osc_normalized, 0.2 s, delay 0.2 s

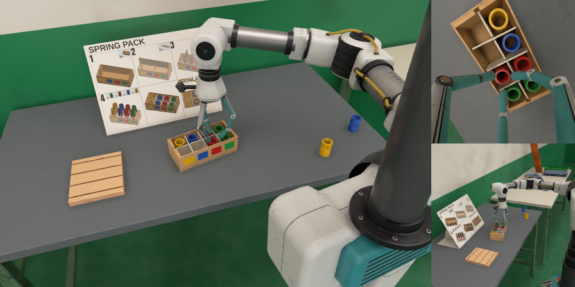R 583 -13 77, 0 0 -100, 56 -83 0, 31, tips 0 -22 200, 19 11 199, -19 11 200. Base. Camera -116 255 713, 69 -27 -67, -39 -92 -3

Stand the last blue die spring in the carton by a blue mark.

[-0.058, -0.270, 0.003, 0.000, 0.000, 0.000, 0.52, 0.000, 0.000, 0.000, 0.000, 0.000, 0.000, 0.000, 0.000, 0.000, 0.000, 0.000, 0.000]
